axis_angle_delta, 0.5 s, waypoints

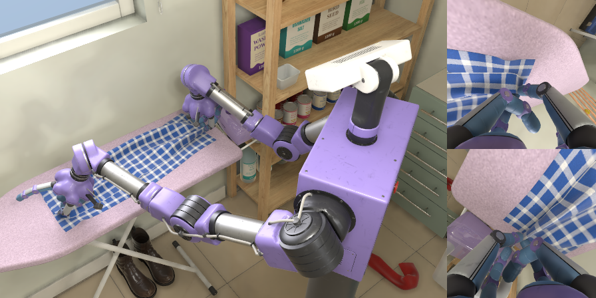R 644 -356 44, 1 -16 -99, 92 -39 7, 0, tips 0 -8 177, -26 0 113, -1 11 178, -47 0 179. L 872 205 42, 42 25 -87, -56 83 -3, 0, tips 0 2 173, -25 0 114, 1 -16 181, -139 0 161. Camera -70 834 1255, 34 -64 -69, -89 -45 -2

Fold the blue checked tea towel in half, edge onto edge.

right position: -0.8 0.1 1.0; rotation: -0.12 -0.99 0.07 2.9; thumb: 0.0 0.4 -0.3; index: 0.0 0.0 0.0; middle: 0.1 -0.8 -0.4; ring: 0.0 0.0 0.0
left position: -1.0 0.6 0.9; rotation: 0.72 0.64 0.27 0.2; thumb: 0.0 -0.2 -0.1; index: 0.0 0.0 0.0; middle: 0.0 0.4 -0.2; ring: 0.0 0.0 0.0
